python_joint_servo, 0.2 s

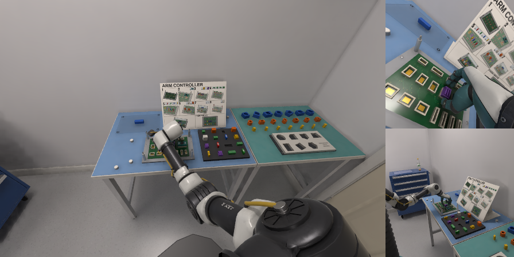R joints 33 4 70 -15 -67 30, 613 -316 42, 0 -1 -100, 87 -49 1, 38, tips 15 20 124, 23 73 126, 7 73 125, -10 40 66, -21 39 59. Torso joints 321. Base. Head -36 40. Camera 88 -53 687, 58 -45 -68, -59 -81 3
arm.servo_j([0.573, 0.073, 1.216, -0.259, -1.161, 0.524])
arm.gripper.move(0.038)
arm.move_thumb(0.015, 0.020, 0.124)
arm.move_index(0.023, 0.073, 0.126)
arm.move_middle(0.007, 0.073, 0.125)
arm.move_ring(-0.010, 0.040, 0.066)
arm.move_little(-0.021, 0.039, 0.059)
torso.move(0.321)
base.move(0.000, 0.000, 0.000)
head.move(-0.627, 0.697)

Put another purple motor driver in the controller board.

arm.servo_j([0.577, 0.074, 1.243, -0.255, -1.190, 0.515])
arm.gripper.move(0.037)
arm.move_thumb(0.015, 0.021, 0.124)
arm.move_middle(0.007, 0.074, 0.125)
